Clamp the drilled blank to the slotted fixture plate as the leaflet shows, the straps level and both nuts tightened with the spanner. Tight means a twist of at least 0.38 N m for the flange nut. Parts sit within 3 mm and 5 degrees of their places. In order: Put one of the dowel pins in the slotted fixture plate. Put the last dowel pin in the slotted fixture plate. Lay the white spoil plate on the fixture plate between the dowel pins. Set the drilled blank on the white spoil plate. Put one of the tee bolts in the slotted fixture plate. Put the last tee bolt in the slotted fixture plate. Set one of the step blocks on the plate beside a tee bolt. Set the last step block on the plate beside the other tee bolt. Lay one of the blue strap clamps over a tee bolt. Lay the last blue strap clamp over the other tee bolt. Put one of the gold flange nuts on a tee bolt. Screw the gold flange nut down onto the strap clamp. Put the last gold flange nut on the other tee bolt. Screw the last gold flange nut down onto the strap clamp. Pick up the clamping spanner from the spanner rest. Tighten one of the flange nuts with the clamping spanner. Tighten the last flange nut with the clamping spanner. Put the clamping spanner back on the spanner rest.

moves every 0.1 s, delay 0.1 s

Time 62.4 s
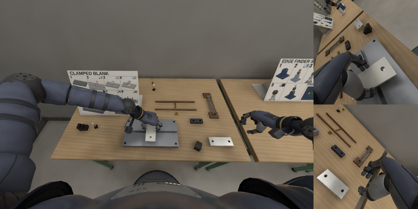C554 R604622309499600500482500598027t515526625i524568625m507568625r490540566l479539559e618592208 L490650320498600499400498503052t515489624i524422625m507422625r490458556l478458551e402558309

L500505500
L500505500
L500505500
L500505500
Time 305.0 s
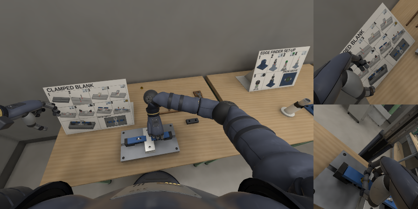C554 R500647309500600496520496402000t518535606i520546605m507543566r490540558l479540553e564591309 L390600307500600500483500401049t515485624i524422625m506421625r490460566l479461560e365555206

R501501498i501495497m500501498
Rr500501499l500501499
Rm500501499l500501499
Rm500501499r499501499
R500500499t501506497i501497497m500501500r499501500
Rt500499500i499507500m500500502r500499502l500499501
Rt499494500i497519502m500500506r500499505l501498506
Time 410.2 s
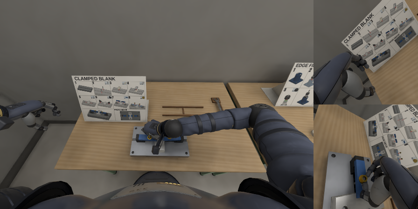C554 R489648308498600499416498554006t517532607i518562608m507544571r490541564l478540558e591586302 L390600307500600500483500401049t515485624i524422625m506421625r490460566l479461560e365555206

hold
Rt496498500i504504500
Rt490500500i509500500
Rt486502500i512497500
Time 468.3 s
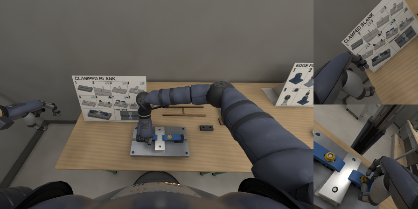C554 R489648307502600499502499400010t517529606i517565608m506544574r490540566l478539560e555574317 L390600307500600500483500401049t515485624i524422625m506421625r490460566l479461560e365555206

Rt500502500i501494500
Rt500503500i500494499
Rt500504500i500500499
Rt500500499i500498498
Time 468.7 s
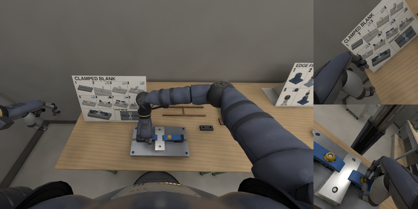C554 R488648307502600499502499400006t517531607i518560609m506544574r490540566l478539560e555574317 L390600307500600500483500401049t515485624i524422625m506421625r490460566l479461560e365555206

Rt501502498i501495497m500500499r500500499l500501499
Rt501503498i502492497m500500497r500500497l501500497
Rt501505498l501501497
Rm500500497r500500497
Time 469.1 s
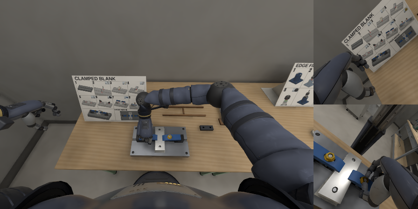C554 R488648307502600499502499400005t518532606i519559608m506544572r490540564l479539557e555574317 L390600307500600500483500401049t515485624i524422625m506421625r490460566l479461560e365555206

Rm500500497r500500497l501501497
Ri500493496m500500497
Rm500500497r500500497
Rm500500497r500500497l500500498
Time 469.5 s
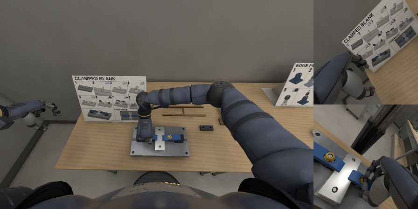C554 R488648307502600499502499400004t518532606i518560609m506544568r490540560l479540555e555573317 L390600307500600500483500401049t515485624i524422625m506421625r490460566l479461560e365555206

hold
R500500500500502500500m500500497r500501497l500500498
R500500500500509500500
R500500500500516500500
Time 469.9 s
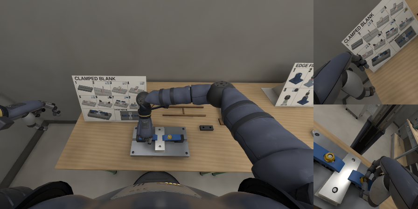C554 R489648307502600499496499400004t518532606i518560609m506544565r490541557l479540552e556574317 L390600307500600500483500401049t515485624i524422625m506421625r490460566l479461560e365555206

R501500500500519500500m500501498r499501499l500501499
R501500501500517500500
R501500501500512500500
R500500500500508500500r500502499l500501499
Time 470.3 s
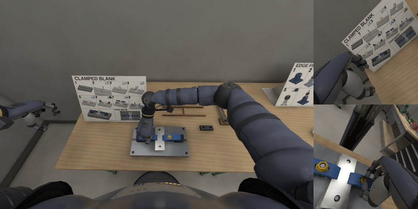C554 R488648307502600499473499404005t517532606i518560609m506545563r490542556l478541551e562575316 L390600307500600500483500401049t515485624i524422625m506421625r490460566l479461560e365555206

R500500500500507500500
R501500500500506500500
R501500500500506501500e506498500
R501500500500508500500
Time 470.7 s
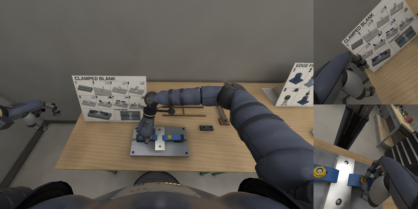C554 R488648307502600499464499407005t518532606i518560609m506545563r490543556l478542551e565575316 L390600307500600500483500401049t515485624i524422625m506421625r490460566l479461560e365555206

R501500501500512500500
R501500501500516500500
R501500501500519501500
R501500500500518501500
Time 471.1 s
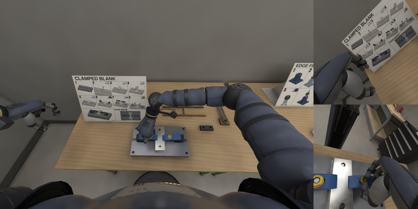C554 R489648308502600499447500415005t518532606i518560609m506545563r490543556l478542551e569575315 L390600307501600500483500401049t515485624i524422625m506421625r490460566l479461560e365555206

R501500500500513500500e510496499
R501500500500508500500
R500500501500506500500
R501500500500506500500
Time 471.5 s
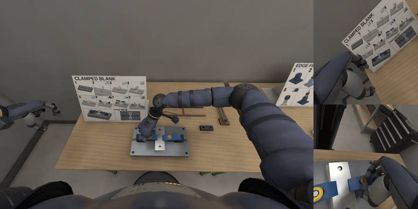C554 R489648308501600498432500426005t518532606i518560609m506545563r490543556l478542551e575574314 L390600307501600500483500401049t515485624i524422625m506421625r490460566l479461560e365555206

R501500500500506500500
R501500501500508500500
R501501501500512500500
R501501501500516500500
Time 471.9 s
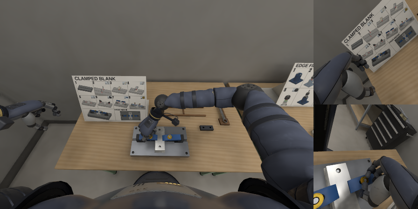C554 R489648308501600498423500436005t518532606i518560609m506545563r490543556l478542551e577574314 L390600307500600500483500401049t515485624i524422625m506421625r490460566l479461560e365555206

R501501501500519500500
R501501501500519500500
R501501501500519500500e510491499
R501501501500519500500
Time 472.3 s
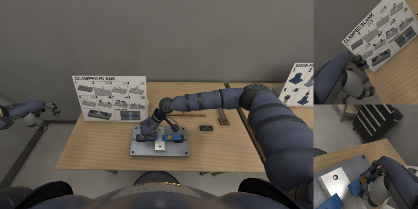C554 R489648308501600498409500459005t518532606i518560609m506545563r490543556l478542551e582571313 L390600307500600500483500401049t515485624i524422625m506421625r490460566l479461560e365555206

R501501501500519500500
R501501501500516500500
R501500500500509500500
hold
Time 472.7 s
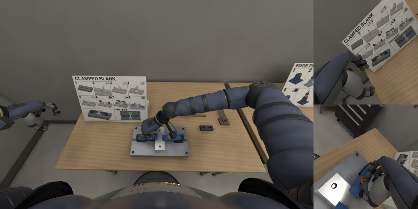C554 R489648308500600498402500479005t517532606i518560609m506545563r490543556l478542551e584569312 L390601307500600500483500401049t515485624i524422625m506421625r490460566l479461560e365555206

hold
hold
R501501501501507500500
R501501501500514500500
R501501500500517501500t500503498
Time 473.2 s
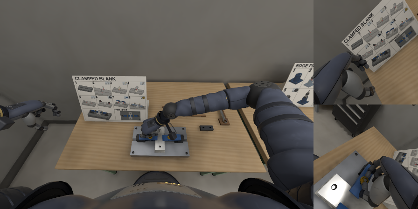C554 R489648308500600498401500487005t518532606i518560609m506545563r490543556l478542551e586570312 L390601307500600500483500401049t515485624i524422625m506421625r490460566l479461560e365555206

R501501500500517500500
R501501500500517500500
R501501500500517500500
R501501500500517500500
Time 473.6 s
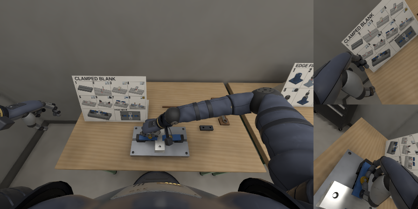C554 R489648308499600498400499509005t517532606i518560609m506545563r490543556l478542551e589575309 L390601307500600500483500401049t515485624i524422625m506421625r490460566l479461560e365555206

R501501500500517500500
R501501500500517500500e503518490
R501501500500517500500
R501501500501517500500
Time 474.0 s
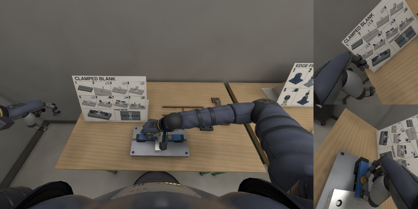C554 R489648308498600498406499533005t516532606i518561609m506545563r490543556l478542551e592583304 L390600307500600500483500401049t515485624i524422625m506421625r490460566l479461560e365555206

R501501501501517500500
R500501500500517500500
R500501499500516500500
R499501499500510500500
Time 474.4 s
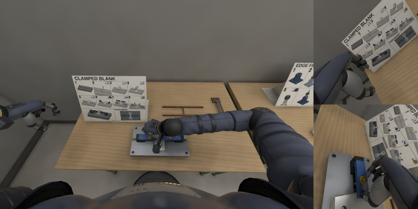C554 R490648309498600499419499558005t516532606i518560608m506545563r490543556l478542551e591592298 L390600307500600500483500401049t515485624i524422625m506421625r490460566l479461560e365555206

hold
hold
R500500500500500500500
hold
